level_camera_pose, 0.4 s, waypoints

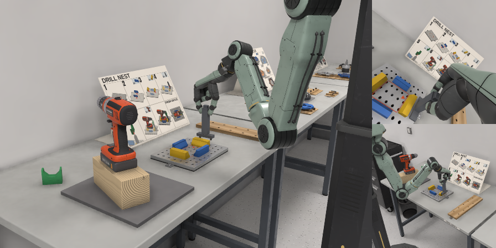R 82 385 1422, 0 100 0, -82 0 57, 11, tips 20 34 148, 21 74 150, 8 54 76, -13 51 67. Base. Camera 527, 1 30 95, 100 -2 0
R521596606500600500418500557011t500500500i500500500m500500500r500500500 B500500500

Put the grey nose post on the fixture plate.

R520598605498600502419497558000t501512497i502488496
